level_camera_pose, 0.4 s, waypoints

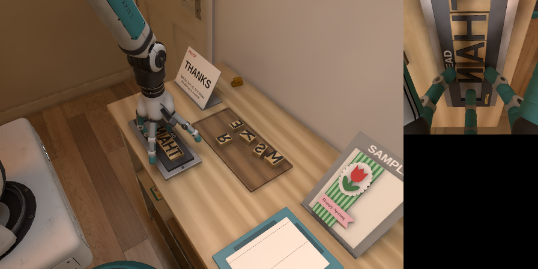R -135 583 571, -1 100 1, -93 -1 38, 114, tips 0 -119 127, 111 -36 129, 16 22 151, -29 40 147, -28 -9 152. Base. Camera 630, -2 72 69, 100 2 0
R466646393499600501407499538114t500500500i500500500m500500500r500500500l500500500 B500500500

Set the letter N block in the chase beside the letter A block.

R467647392499600501407499538099m495496499l505503498
